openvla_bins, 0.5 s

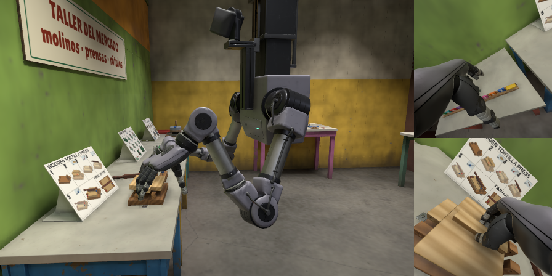R -326 220 1456, -8 99 14, -99 -6 -10, 19, tips 16 31 124, 22 66 126, 5 65 125, -12 43 55, -28 40 51. L -121 147 722, -2 99 17, 98 -1 21, 96, tips 15 12 123, 26 -106 124, 5 -106 125, -16 -106 122, -40 -102 103. Base. Camera 566, -1 -99 -17

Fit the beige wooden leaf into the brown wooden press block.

128 134 129 126 128 128 11 128 128 128 128 128 128 128 128 128 128 128 128 128 128 128 128 128 128 128 128 128 255 128 128 128 128 128 128 128 128 128 128 128 128 128 128 128 128 128 128
